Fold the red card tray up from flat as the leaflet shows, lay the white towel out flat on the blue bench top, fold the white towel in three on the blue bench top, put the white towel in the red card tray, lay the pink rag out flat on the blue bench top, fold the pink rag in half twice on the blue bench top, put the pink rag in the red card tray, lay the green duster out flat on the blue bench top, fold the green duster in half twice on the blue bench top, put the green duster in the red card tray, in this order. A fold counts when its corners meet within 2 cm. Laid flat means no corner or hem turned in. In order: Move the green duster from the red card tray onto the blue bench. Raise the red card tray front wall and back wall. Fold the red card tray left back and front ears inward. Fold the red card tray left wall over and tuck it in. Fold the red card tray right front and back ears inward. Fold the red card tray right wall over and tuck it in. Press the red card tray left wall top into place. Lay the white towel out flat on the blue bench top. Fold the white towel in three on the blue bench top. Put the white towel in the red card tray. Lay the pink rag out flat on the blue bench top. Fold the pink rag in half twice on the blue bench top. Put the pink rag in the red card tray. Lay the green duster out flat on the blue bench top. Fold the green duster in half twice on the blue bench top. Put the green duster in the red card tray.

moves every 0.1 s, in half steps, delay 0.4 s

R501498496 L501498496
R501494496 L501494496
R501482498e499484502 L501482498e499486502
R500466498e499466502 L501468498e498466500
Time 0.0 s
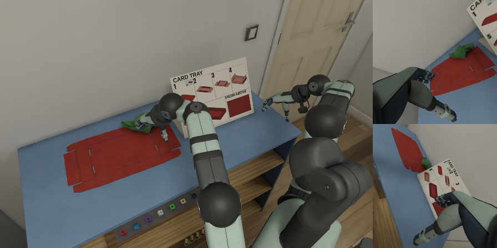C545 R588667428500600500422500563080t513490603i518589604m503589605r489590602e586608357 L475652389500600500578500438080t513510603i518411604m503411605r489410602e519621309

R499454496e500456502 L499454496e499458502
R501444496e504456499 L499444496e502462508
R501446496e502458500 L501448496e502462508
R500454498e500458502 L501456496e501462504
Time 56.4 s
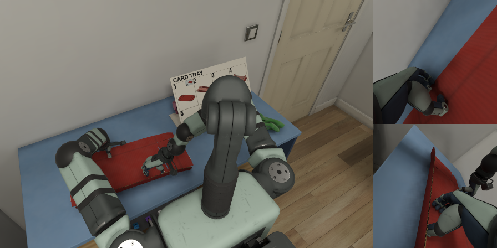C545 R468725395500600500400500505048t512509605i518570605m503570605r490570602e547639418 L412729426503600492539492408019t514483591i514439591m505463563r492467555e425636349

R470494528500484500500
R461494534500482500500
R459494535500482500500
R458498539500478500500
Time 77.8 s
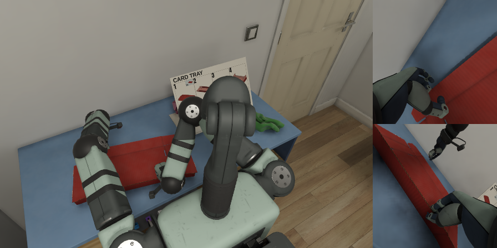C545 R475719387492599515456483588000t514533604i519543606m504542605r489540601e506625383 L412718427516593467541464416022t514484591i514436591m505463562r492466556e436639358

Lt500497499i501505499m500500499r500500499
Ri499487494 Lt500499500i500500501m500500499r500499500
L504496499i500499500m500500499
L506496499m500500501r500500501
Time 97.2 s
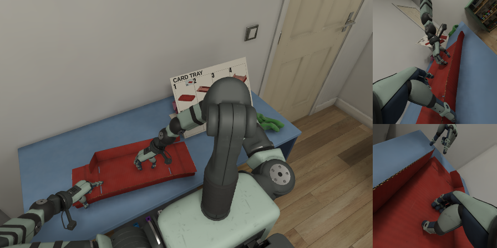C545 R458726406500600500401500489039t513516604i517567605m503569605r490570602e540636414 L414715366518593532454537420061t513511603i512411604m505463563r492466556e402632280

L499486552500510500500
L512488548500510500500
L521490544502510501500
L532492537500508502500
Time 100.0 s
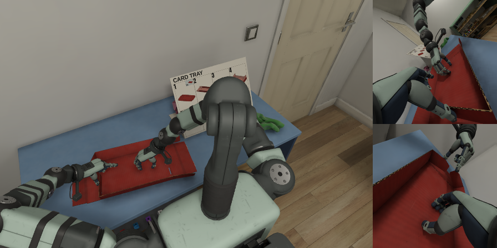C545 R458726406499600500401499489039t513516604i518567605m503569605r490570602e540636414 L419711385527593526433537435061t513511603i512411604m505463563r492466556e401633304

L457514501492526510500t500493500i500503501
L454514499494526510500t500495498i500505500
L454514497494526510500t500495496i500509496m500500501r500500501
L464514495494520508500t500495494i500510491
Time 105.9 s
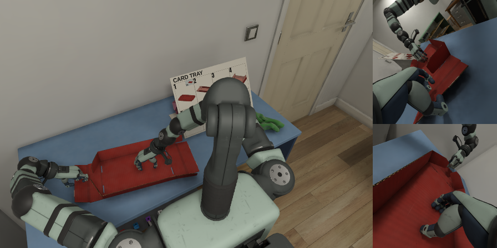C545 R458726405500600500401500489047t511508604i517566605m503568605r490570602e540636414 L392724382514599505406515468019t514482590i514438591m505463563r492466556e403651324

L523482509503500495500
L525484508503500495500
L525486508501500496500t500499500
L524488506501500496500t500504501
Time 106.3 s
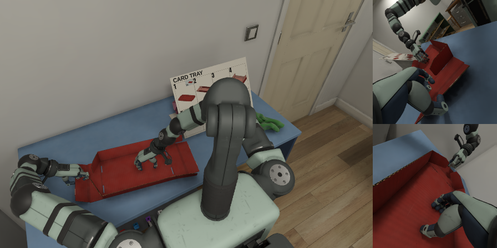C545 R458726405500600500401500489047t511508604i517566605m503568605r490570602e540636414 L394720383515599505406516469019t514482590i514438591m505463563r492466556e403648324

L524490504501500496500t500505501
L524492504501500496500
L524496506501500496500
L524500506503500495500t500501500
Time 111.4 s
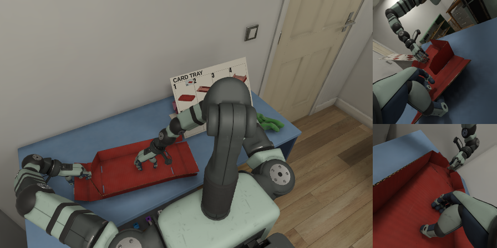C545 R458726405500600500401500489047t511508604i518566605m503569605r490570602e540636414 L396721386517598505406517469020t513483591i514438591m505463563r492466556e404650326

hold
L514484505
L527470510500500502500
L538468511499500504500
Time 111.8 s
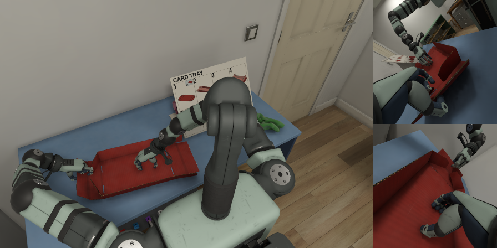C545 R458726405500600500401500489047t511508604i518566605m503569605r490570602e540636414 L398717386517598505406517469020t513483591i514438591m505463563r492466556e404646325

L542474510498500507500
L542482512497500511500t501499499
L540492513495500514500
L538500511495500514500t501499500
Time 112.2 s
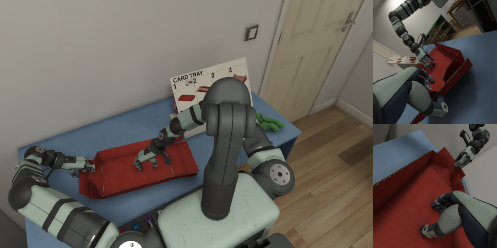C545 R458726405500600500401500489047t511508604i518566605m503569605r490570602e540636414 L402713388515599505406516469020t514483591i514438591m505463563r492466556e405640325

L535506510495500512500e523472517
L532510511495500512500
L525514510497500513500
L523516509497500513500t499499500
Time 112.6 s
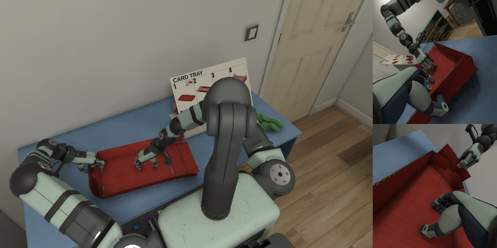C545 R458726405500600500401500489047t511508604i518566605m503569605r490570602e539636414 L411710390506600502405506469019t514483590i514438591m505463563r492466556e411629329

L520516505495500512500
L513510503498500507500
L504506499499500502500r500501501
Lt499498500
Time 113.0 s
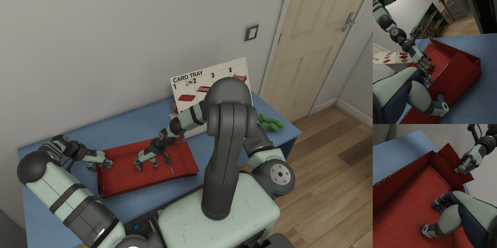C545 R458726405500600500401500489047t511508604i518566605m503569605r490570602e539636414 L416713392496600499405496469020t515483590i514438591m505463563r492466556e416624334

hold
hold
hold
L490494494501500496500r501501502
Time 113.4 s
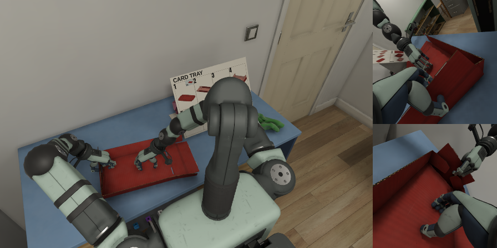C545 R458726405500600500401500489047t511508604i518566605m503569605r490570602e539636414 L417714392492600498405492469020t514484591i514438591m505463563r491466554e418623335

L477486489500500494500
L464482488502500491500t500497499r500501502
L458484488503500489500r499500500
L452490483505500486500
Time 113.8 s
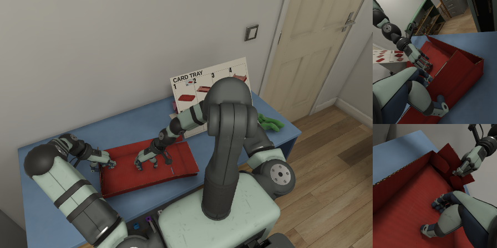C545 R458726405500600500401500489047t511508604i518567605m503569605r490570602e539636414 L416713392493600498405493469020t513483591i514438591m505463563r492466555e418623335

L450494480505500486500t499500500r500499499
L448494480505500486500t500501500
L448490482505500486500t500502500
L457476484503498489500
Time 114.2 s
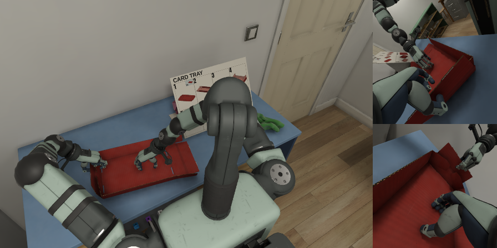C545 R458726405500600500401500489047t511508604i518566605m503569605r490570602e539636414 L408710389501600500405502469018t514481590i514438591m505463563r491467556e412628329

L466462486502498493500
L460458487501500496500
L453462487
L468480489
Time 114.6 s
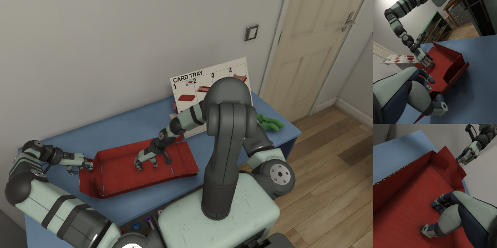C545 R458726405500600500401500489047t511508604i518566605m503569605r490570602e540636414 L397707385511599504406512469019t513482590i514438591m505463563r492466556e405637324

hold
hold
hold
hold
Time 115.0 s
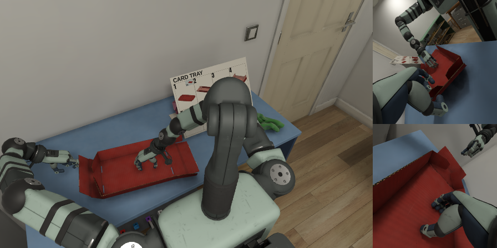C545 R458726405500600500401500489047t511508604i518566605m503569605r490570602e539636414 L388700383513599504406514469019t513483590i514438591m505463563r492466556e404641322

hold
Lt501502504i500497505m500500503r500500501
Lt501509511i500489512m499498517r500502511
Lt501518514i501479513m498480535r499491533
Lt499524509i503477507m498454538r497461545
Lt499519503i504485501m499455525r498445535
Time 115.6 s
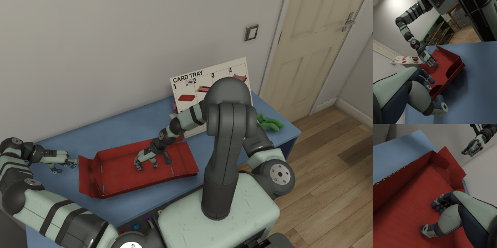C545 R458726405500600500401500489047t511508604i518566605m503569605r490570602e539636414 L388700383513599504406514469020t513483591i514438592m505463563r492466556e404641322

Lt499511499i503496500m500468508r499458516
Li502498500m500485500r500480501
Lt499502500m500491500r500489498
hold
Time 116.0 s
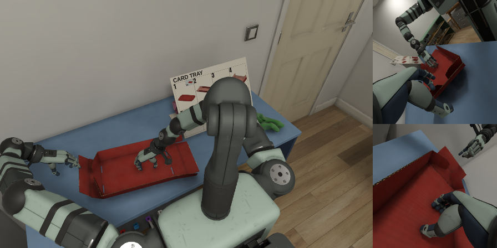C545 R458726405500600500401500489047t511508604i518566605m503569605r490570602e539636414 L388700383513599504406514469073t514506604i516413604m503427605r490437602e404641322

hold
hold
L495500495t500497501i500503501m500503500r500503500
L485502491501500498500t500492502i500502501m500501500r500506500
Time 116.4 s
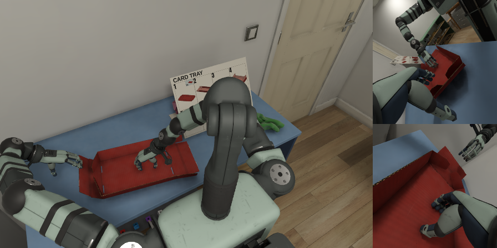C545 R458726405500600500401500489047t511508604i518566605m503569605r490570602e539636414 L388700383513599504406514469080t513511603i518411604m503411605r489412603e404641322

L482502492t500486503i500505501m500503500
L481504490501500498500t500495501i500502501r500501500
L483504490t500497500i500504500m500505500r500502500
L485506489500500498500t500499499i500502499m500506500r500505500
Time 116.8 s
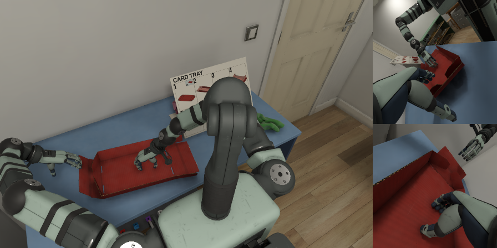C545 R458726405500600500401500489047t511508604i518566605m503569605r490570602e539636414 L386700382514599505406515469080t512508604i518413605m503412605r489413602e403642322

L495514495501500496500t500499499i500505499m500508500r500509500
L506520499501500496500t500497500i500505499m500510500r500510500
L510522500501500496500t500495500m500511500r500510500
L513526501501500496500t500496500i500504499m500505500r500505500
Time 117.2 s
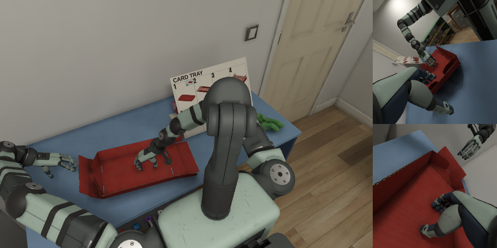C545 R458726405500600500401500489047t511508604i518566605m503569605r490570602e539636414 L382701380516599505406517469070t513501605i518420607m503416605r489417602e403647323

L511530503i500502500m500505500r500504500
L511534503t500497500i500503500m500503500
L522518507501500498500t500497500i500503500
L533500508t500496500
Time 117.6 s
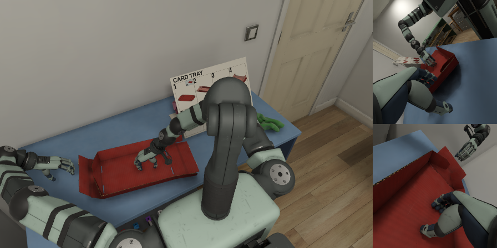C545 R458726405500600500401500489047t511508604i518566605m503569605r490570602e539636414 L383706380519598506407520470057t513496605i517425606m503427605r489428602e402651323

L537486509i500503500
L540484511t500496500i500501500m500501500
L538486511t501489499i500505499m500503499
L533490510t501481497i500510499m500505499
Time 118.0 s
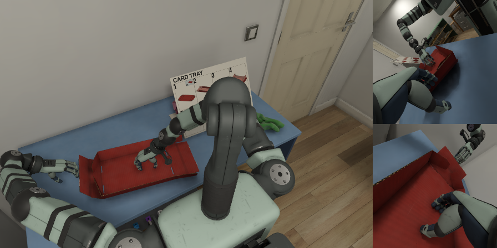C545 R458726405500600500401500489047t511508604i518566605m503569605r490570602e540636414 L387710381521598507407522470050t513493605i517429606m503431605r489430602e402651322

L530490511t500502500i501500500m500498500
L528492512i500496500m500496501
L527496510i500494500m500494501
L529500509m500496501
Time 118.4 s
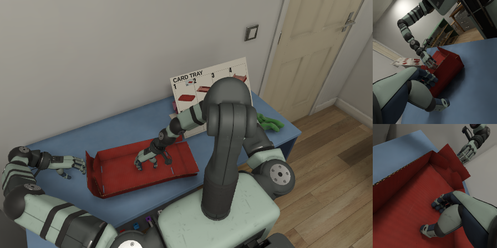C545 R458726405500600500401500489047t511508604i518566605m503569605r490570602e539636414 L395707384521598507407522470036t513483604i517434605m503434604r489430602e403644321

L529502509m500497500
L527504508
L527506508
L524510506
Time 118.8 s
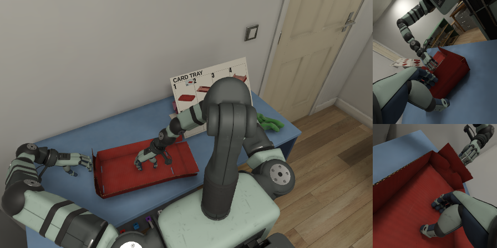C545 R458726405500600500401500489047t511508604i518566605m503569605r490570602e539636414 L401707386521598507407522470047t513490605i518431605m503430605r489430602e404640322

L522514505m501500500
L517514504
L511508501m500501500
hold
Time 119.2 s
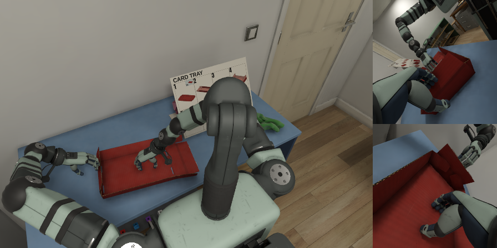C545 R458726405500600500401500489047t511508604i518566605m503569605r490570602e539636414 L406708388521598507407522470048t513491605i518430605m503429605r489430602e405638323

hold
Lm500500501
L504502501500500498500t500499500i500501500m500501500r500502500
L509508504502500493500t500497500i500502500
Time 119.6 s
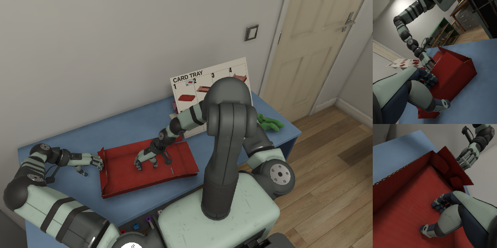C545 R458726405500600500401500489047t511508604i518566605m503569605r490570602e539636414 L408710388521598507407522470048t513491605i518431605m504430605r489430602e405638324

L512516507503500489500t500489499i500507500m500503500r500503500
L514520507503500489500t501477496i500513499m500507499
L514520505504500491500t502474494i500515498m500508499r500503500
L514520505502500493500t500505500i500498500m500501500
L514520505501500496500t499512502i500495501m500501501r500504500
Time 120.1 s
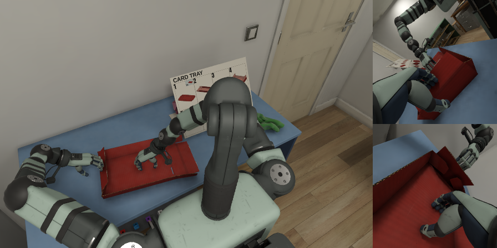C545 R458726405500600500401500489047t511508604i518566605m503569605r490570602e539636414 L409711389524597508408526470045t513489605i518432605m504431605r490432602e404642324

L512516505500500500500r500504500
L511516503499500504500m500500502r500503500
Lr500501500
Li500499501
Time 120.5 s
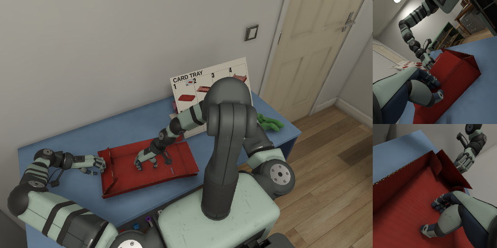C545 R458726405500600500401500489047t511508604i518566605m503569605r490570602e539636414 L412715390531595510410533471021t514473602i518442604m504438604r490435602e403647324

L502508501499500502500
Lm499499500
hold
hold
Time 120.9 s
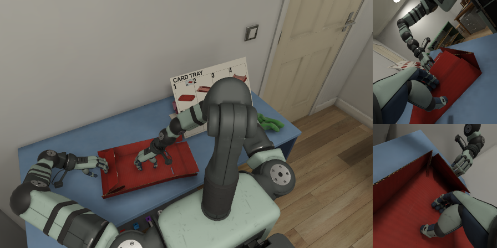C545 R458726405500600500401500489047t511508604i517566605m503569605r490570602e539636414 L413717391530595510410532471032t512483604i518438605m504439606r490438602e404647325

hold
Lm501500500
hold
Li500501500
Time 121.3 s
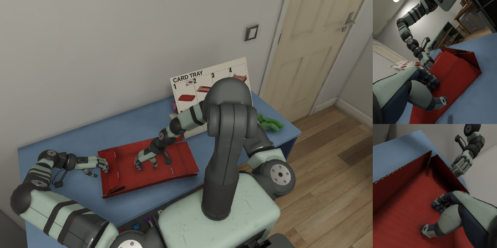C545 R458726405500600500401500489047t511508604i517566605m503569605r490570602e539636414 L413717391530595510410531471033t512483604i518437606m503438606r490438602e404647325

L502504500
L495490497497500505500i500501499
L488476493496500509500
L479468491497500511500i500501499
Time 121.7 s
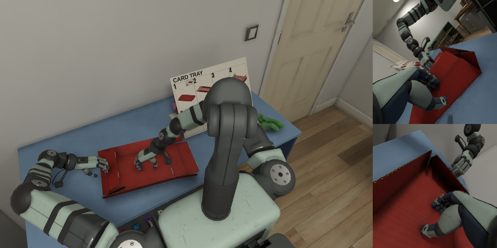C545 R458726405500600500401500489047t511508604i517566605m503569605r490570602e539636414 L413717391530595510410531471034t512484604i518437606m504438606r490438602e404647325

L471468491497500513500
L464470486495500514500
L459474484495500514500i500500501
L457474484496500516500
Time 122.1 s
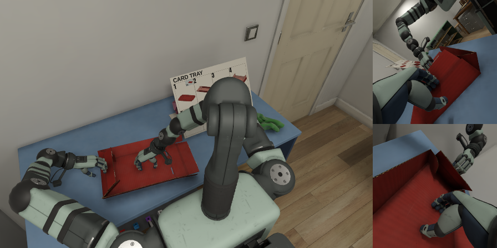C545 R458726405500600500401500489047t511508604i518566605m503569605r490570602e539636414 L411714390526596508408527470033t512484604i518438605m504438606r490438602e404642324

L459474485494500516500
L471468491494500516500
L486462495495500514500
L506462500495500514500
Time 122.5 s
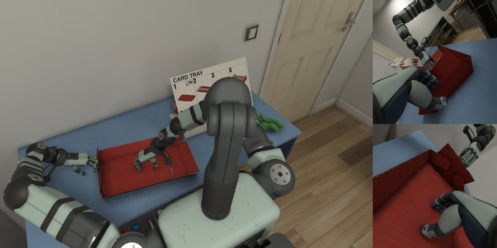C545 R458726405500600500401500489047t511508604i518566605m503569605r490570602e539636414 L402708386516599505406517469033t512484604i518438605m504438606r490438602e405636323

L523468502495500514500
L535482508
L538498513
L525504508
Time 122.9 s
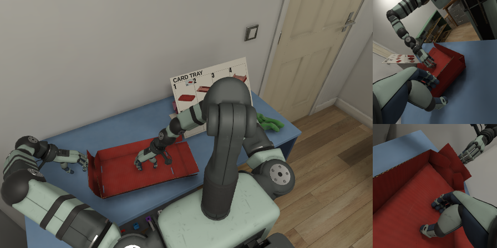C545 R458726405500600500401500489047t511508604i518566605m503569605r490570602e539636414 L396701385505600502405505469033t512484604i518438606m504438606r490438602e408628324

L511500503
hold
hold
L502514500
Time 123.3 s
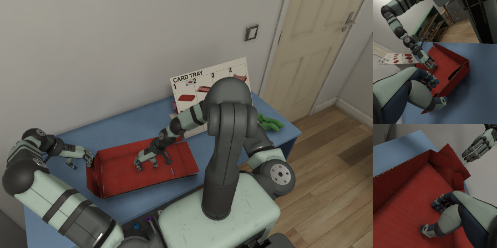C545 R458726405500600500401500489047t511508604i518567605m503569605r490570602e539636414 L403698387500600500405500469033t512484604i518438606m504438606r490438602e412622325

L502528500501500498500
L502534500503500495500
L500532498501500496500
L500518498
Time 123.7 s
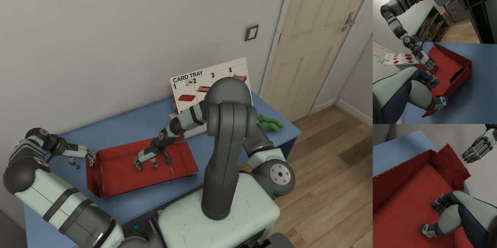C545 R458726405500600500401500489047t511508604i518567605m503569605r490570602e539636414 L403699387500600500405500469033t512484604i518438606m504438606r490438602e412623326

L502506500
L502500500502500500500
hold
L502500500500500500500
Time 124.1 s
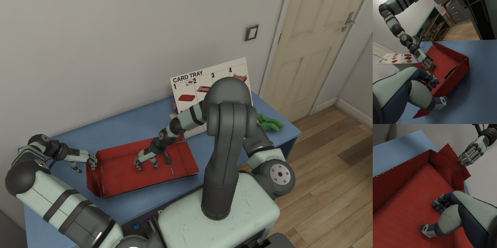C545 R458726405500600500401500489047t511508604i518566605m503569605r490570602e539636414 L403705386503600501405503469033t512484604i518438606m504438606r490438602e410627326

Lt500499501i500503500m500503500r500502500
Lt500496501i500506500m500506500r500505500
Li500506500r500505500
Lt500494500i500506500m500506500r500505500
